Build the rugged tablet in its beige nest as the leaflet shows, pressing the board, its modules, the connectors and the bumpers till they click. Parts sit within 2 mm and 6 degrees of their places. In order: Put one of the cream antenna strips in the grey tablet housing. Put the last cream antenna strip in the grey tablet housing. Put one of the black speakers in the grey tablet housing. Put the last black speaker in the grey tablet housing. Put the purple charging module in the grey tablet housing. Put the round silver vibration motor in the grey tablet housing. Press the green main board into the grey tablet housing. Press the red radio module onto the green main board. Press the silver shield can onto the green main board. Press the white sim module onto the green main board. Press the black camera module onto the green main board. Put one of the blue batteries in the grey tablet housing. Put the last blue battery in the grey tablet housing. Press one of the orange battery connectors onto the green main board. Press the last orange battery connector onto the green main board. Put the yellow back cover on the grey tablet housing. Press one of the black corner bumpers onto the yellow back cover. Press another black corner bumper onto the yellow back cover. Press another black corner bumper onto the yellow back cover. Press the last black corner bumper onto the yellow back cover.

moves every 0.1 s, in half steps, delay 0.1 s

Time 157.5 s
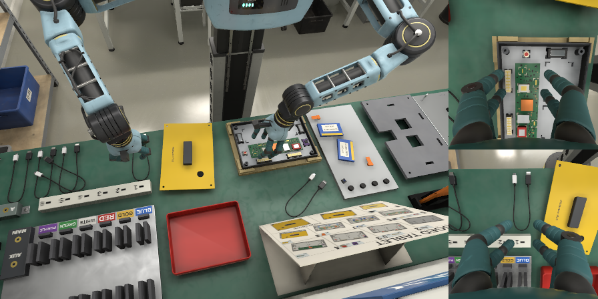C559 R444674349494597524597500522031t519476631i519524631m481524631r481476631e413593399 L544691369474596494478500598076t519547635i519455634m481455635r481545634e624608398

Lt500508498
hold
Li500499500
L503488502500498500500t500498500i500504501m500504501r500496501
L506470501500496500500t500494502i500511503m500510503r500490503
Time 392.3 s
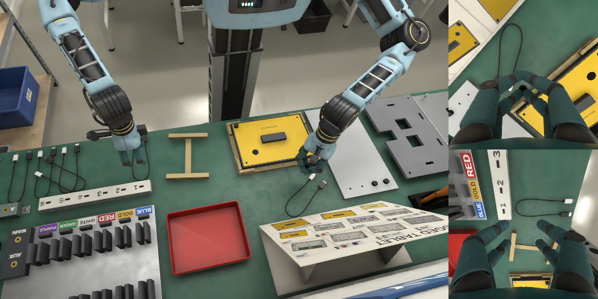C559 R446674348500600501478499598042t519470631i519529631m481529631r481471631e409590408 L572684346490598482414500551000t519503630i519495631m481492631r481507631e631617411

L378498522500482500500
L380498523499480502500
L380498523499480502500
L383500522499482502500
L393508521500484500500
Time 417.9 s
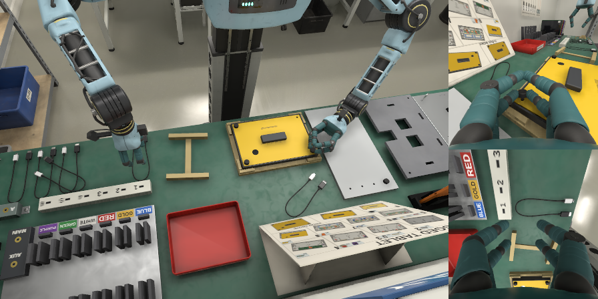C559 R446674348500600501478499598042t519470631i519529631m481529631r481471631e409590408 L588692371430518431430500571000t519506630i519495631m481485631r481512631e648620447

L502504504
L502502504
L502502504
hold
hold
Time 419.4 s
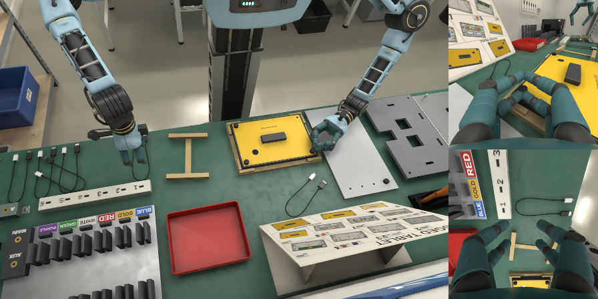C559 R446674348500600501478499598042t519470631i519529631m481529631r481471631e409590407 L590694372430518431430500571000t519509629i519494629m481492628r481506627e648621448

Lm500488503r500513503
Lm500491502r500510502
Lm500492501r500508501
L499498502m500494501r500506501
L499496502
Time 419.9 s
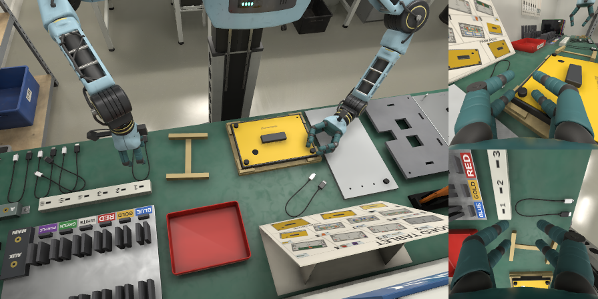C559 R446674348500600501478499598042t519470631i519529631m481529631r481471631e409590408 L589694372430517431430500571027t519522631i519479631m481478631r481523631e648621447

L500490500
L498486499r500501500
L498482499m500502500r500498499
L498484499m500504499r500496499
L497488501
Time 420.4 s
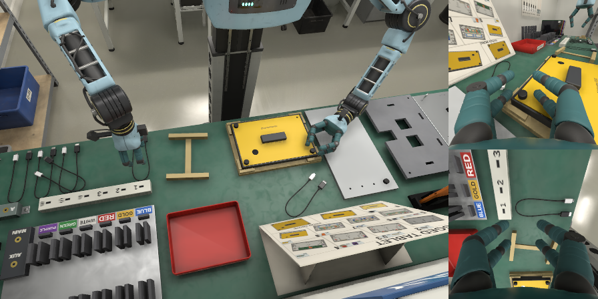C559 R446674348500600501478499598042t519470631i519529631m481529631r481471631e409590408 L589692371430518431430500571027t519522631i519479631m481474632r481526632e649620448

Lr500497500
hold
Lm500501500
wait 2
Lt500496500i500504500m500505500r500495500
hold
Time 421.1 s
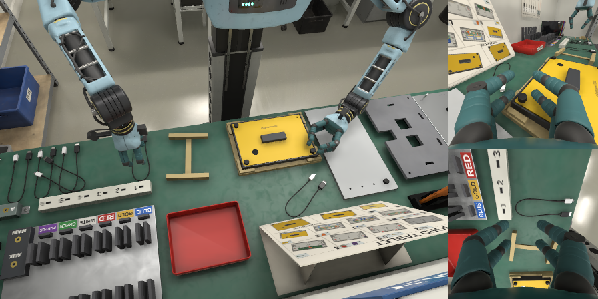C559 R446674348500600501478499598042t519470631i519529631m481529631r481471631e409590408 L589691371430517431430500571027t519522631i519479631m481478631r481522631e649619448

Lt500496500i500504500r500495500
Lt500496500i500504500m500505500r500495500
Lt500496500i500504500r500495500
Lt500496500i500504500m500504500r500495500
Lt500496500i500504500m500505500r500495500
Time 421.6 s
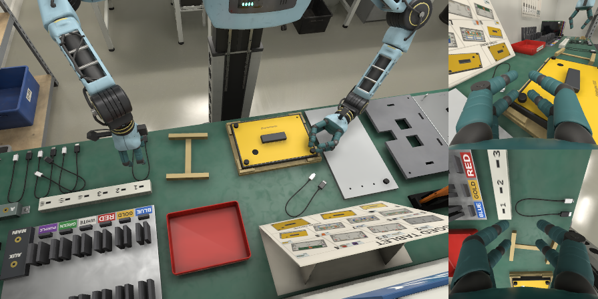C559 R446674348500600501478499598042t519470631i519529631m481529631r481471631e409590408 L589691371430517431430500571014t519515631i519485631m481485631r481514631e649619448

Lt500496500i500504500r500495500
Lt500496500i500504500m500505500r500495500
Lt500496500i500504500m500505500r500495500
Lt500496500i500504500m500505500r500495500
Lt500496500i500504500m500505500
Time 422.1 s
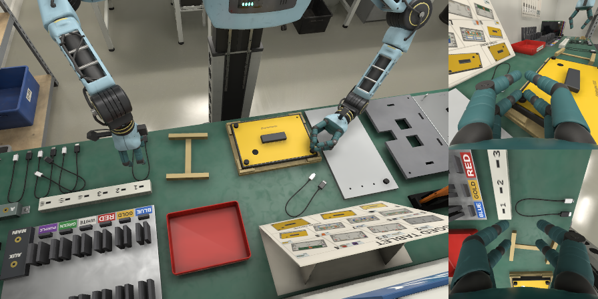C559 R446674348500600501478499598042t519470631i519529631m481529631r481471631e409590408 L589691371430517431430500571002t519509631i519490631m481492631r481507631e649619448

Lt500496500i500504500
Lt500499500i500501500m500502499
Lt500496499i500506498m500507497r500491497
L499500502t500492497i500512495m500513494r500486494
L499502502t500489494i500516491m500518491r500482490
L501504503i500516492
L501506503t500490495
Lr500483491
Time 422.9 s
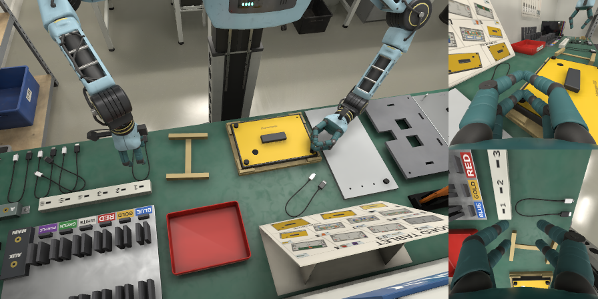C559 R446674348500600501478499598042t519470631i519529631m481529631r481471631e409590408 L589691371430517431430500571000t519505631i519494631m481494631r481505631e649619448

L499504502
hold
hold
L501502503
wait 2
L501498503t500483490i500526484m500528482r500473482
L501494503t500474482i500538469m500540467r500461467
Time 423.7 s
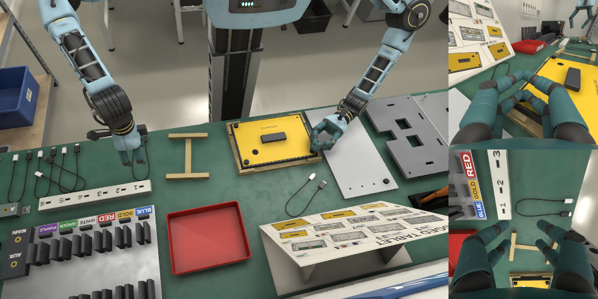C559 R446674348500600501478499598042t519470631i519529631m481529631r481471631e409590408 L589692371430517431430500571000t519505630i519494631m481494631r481504631e649620448

L502486501t500471479i500540464m500542462r500458461
L500478500i500540464m500542462
L499468502
L501466503
L501472503502498497500
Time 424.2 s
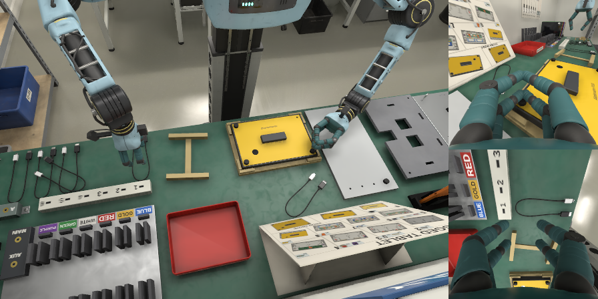C559 R446674348500600501478499598042t519470631i519529631m481529631r481471631e409590408 L589688371430518431430500571000t519504630i519495630m481495631r481504631e650618449

L501482503506496494500
L499488502512494488500
L500490500517490482500t500474482i500538468m500540466r500460465
L503486499522488478500t500475483i500537470m500539468r500461467
L504484500528488477500t500473480i500540465m500541463r500459462
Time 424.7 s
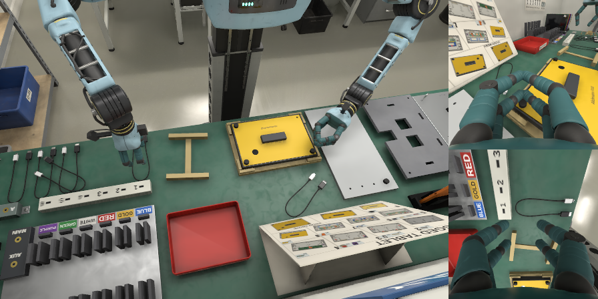C559 R446674348500600501478499598042t519470631i519529631m481529631r481471631e409590408 L589685371435528429426500568000t519504630i519495630m481495631r481504631e652613452

L508482498529488475500i500540464m500541462
L509484496531490474500t500474482i500538468m500540466r500460465
L513488494531494474500t500475483i500537469m500539468r500461467
L520492493533496475500t500474482i500539467m500540466r500460465e492518533
L533494487531496474500t500481487i500531477m500532476r500468475
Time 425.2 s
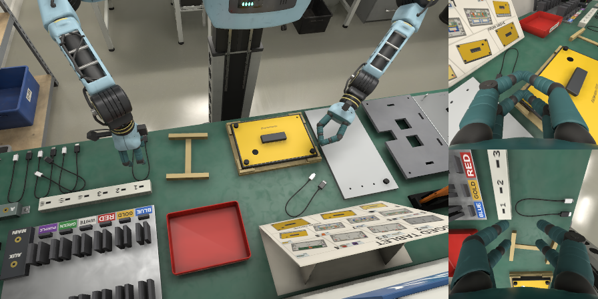C559 R446674348500600501478499598042t519470631i519529631m481529631r481471631e409590408 L591683369448554434422500562000t519504629i519494630m481495631r481504631e654609458

L546496481531496474500t500494497i500513493m500513492r500487492
L559496470531498474500t500504501i500498500m500498499r500503499
L571496463531502474500t500505502i500496501m500496500r500505500
L580496459530504476500t500504501
L588496456529506478500
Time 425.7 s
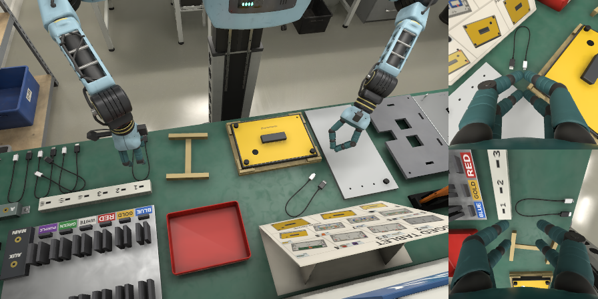C559 R446674348500600501478499598042t519470631i519529631m481529631r481471631e409590408 L603683364461576449421501562000t519508631i519492631m481492631r481508631e653611458

L591496456527508478500
L592496454524508479500t500501500i500499500m500499500
L592498454521508480500
L592504454520508482500
L592514454519508483500
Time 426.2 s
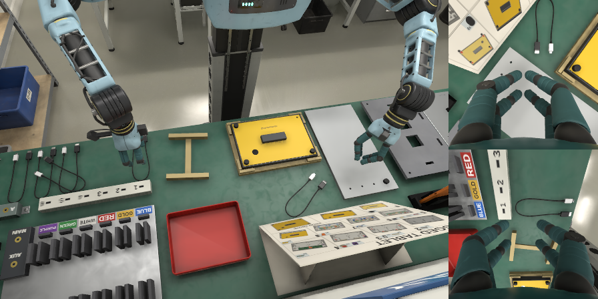C559 R446674348500600501478499598042t519470631i519529631m481529631r481471631e409590408 L622683355470589466425500566004t519510631i519490631m481490631r481510631e652613447

L591522456517510482500
L588530456518510481500
L584536459517510480500i500499500m500499500r500501500
L570542464516508481500
L552542475512508484500
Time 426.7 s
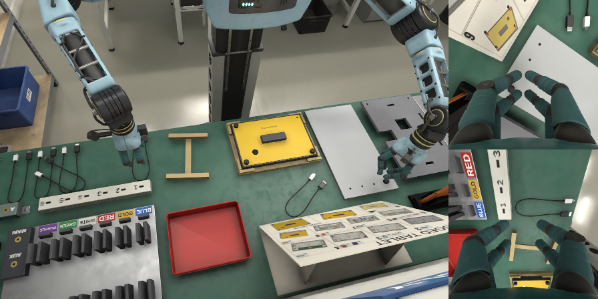C559 R446674348500600501478499598042t519470631i519529631m481529631r481471631e409590408 L641688345479596481430499572004t519510631i519490631m481490631r481510631e646617432

L531532486507504488500
hold
hold
L503500502499500497500
L501500503
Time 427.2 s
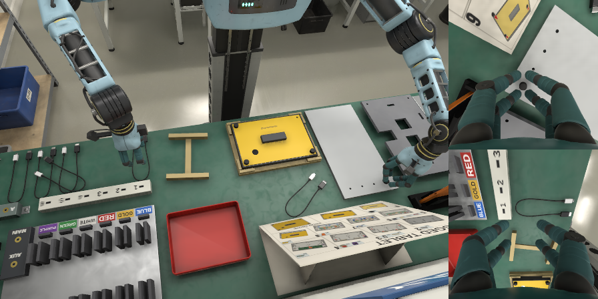C559 R446674348500600501478499598042t519470631i519529631m481529631r481471631e409590408 L646693343484598486432500573005t519510631i519489631m481489631r481510631e640618423

hold
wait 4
L501514503
L499526502
L498534503
L498532503
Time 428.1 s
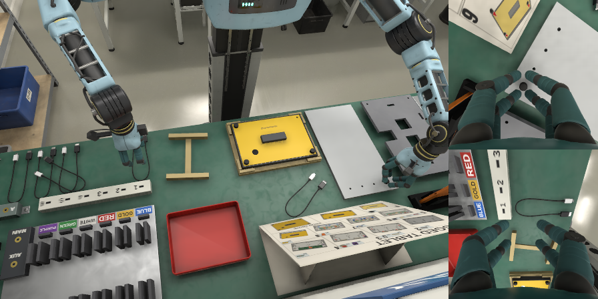C559 R446674348500600501478499598042t519470631i519529631m481529631r481471631e409590408 L647696343484598486432500574005t519510631i519489631m481489631r481510631e640619422

L499526502
L499518502
hold
hold
hold
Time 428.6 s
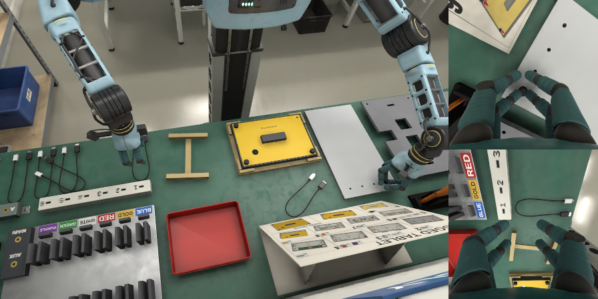C559 R446674348500600501478499598042t519470631i519529631m481529631r481471631e409590408 L646700343485598486432500574005t519510631i519489631m481490630r481510631e637620421

Lt500495500i500505500m500503501r500495500
L501506503
Lt500495500i500505500m500504501
Li500504500m500505500r500494500
Lt500496498i500506497m500506497r500493497
Lt500486493i500522488m500521489r500477488
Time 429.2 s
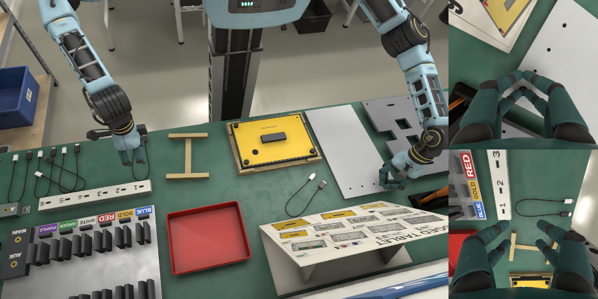C559 R446674348500600501478499598042t519470631i519529631m481529631r481471631e409590408 L646700343485598486432500574000t519506632i519493632m481491632r481509632e637620421

Lt500476485i500535474m500536475r500463474
Lt500470478i500543462m500542464r500457463
Lt500470478i500542462m500543463r500457462
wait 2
L501502503
L501492503
L501476503
L501460503
